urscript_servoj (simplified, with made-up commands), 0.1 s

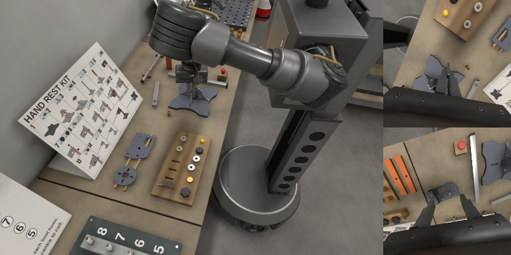R joints 123 48 -111 137 -77 17 -172, 389 -300 189, 0 0 -100, 19 98 0, 60. L joints 113 10 -109 122 -65 11 -62, 409 75 137, 0 0 -100, 99 13 0, 5. Torso joints 707. Base. Camera 351 769 771, 5 -64 -77, -100 -9 1
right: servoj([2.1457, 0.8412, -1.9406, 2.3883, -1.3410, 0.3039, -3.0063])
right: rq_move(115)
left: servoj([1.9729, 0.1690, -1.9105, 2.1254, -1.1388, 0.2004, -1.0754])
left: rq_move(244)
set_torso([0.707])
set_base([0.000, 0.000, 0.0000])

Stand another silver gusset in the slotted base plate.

right: servoj([2.1479, 0.8415, -1.9397, 2.3880, -1.3414, 0.3066, -3.0065])
left: servoj([1.9748, 0.0714, -1.8853, 2.0657, -1.1302, 0.2225, -1.1843])
left: rq_move(255)
set_torso([0.706])
